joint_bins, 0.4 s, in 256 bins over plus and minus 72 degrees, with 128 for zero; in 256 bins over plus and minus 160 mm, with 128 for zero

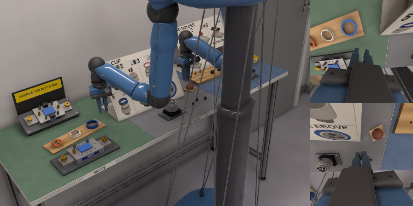R joints 0 -20 131 0 -110 1, 302 -216 118, 0 -1 -100, -2 -100 1, 10. L joints 10 0 113 0 -112 -40, 417 278 117, 0 0 -100, -50 -87 0, 18. Torso joints 834. Base. Camera -748 1185 968, 59 -64 -50, -75 -65 -5

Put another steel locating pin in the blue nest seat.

120 125 130 128 129 134 0 128 128 128 128 128 128 49 128 128 128 128
